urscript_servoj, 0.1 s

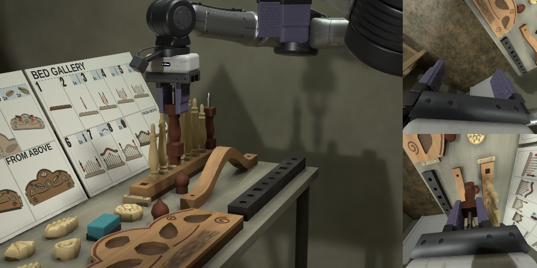R joints 83 60 -75 89 87 -99 -26, 550 -419 199, -1 0 -100, 81 -58 -1, 26. L joints 96 2 -65 89 96 -115 90, 442 -77 364, 0 0 -100, 0 -100 0, 94. Torso joints 339. Base. Camera 729 793 419, -18 -96 -22, -98 19 -1
servoj([1.4425, 1.0469, -1.3148, 1.5472, 1.5120, -1.7222, -0.4601]) # right
rq_move(185) # right
servoj([1.6698, 0.0297, -1.1387, 1.5596, 1.6740, -2.0055, 1.5743]) # left
rq_move(0) # left
set_torso([0.339])
set_base([0.000, 0.000, 0.0000])

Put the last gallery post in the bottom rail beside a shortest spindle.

servoj([1.4780, 0.9559, -1.3540, 1.3420, 1.4868, -1.6995, -0.5726]) # right
rq_move(255) # right
servoj([1.6728, 0.0288, -1.1360, 1.5570, 1.6772, -2.0075, 1.5745]) # left
set_torso([0.337])
